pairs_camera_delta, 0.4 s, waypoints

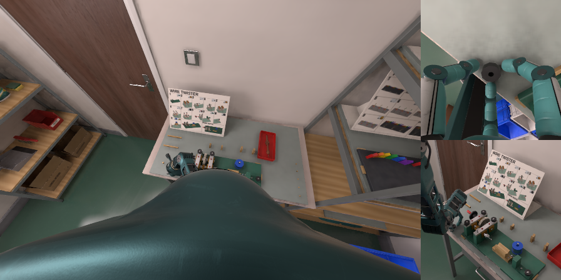R -200 217 901, 0 50 87, 99 -9 6, 39, tips 0 -28 152, 24 14 152, -24 14 152. Base. Camera 919, 0 -50 -87

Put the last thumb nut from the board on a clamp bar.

position x=+0 y=+0 z=+1 rotation rx=+0.1 ry=+0.0 rz=+0.0 grip=-8 thumb thumb_x=+0 thumb_y=+4 thumb_z=+0 index index_x=-4 index_y=-2 index_z=+0 middle middle_x=+4 middle_y=-2 middle_z=+0 | base forward=+0 left=+0 turn_left=+0.0
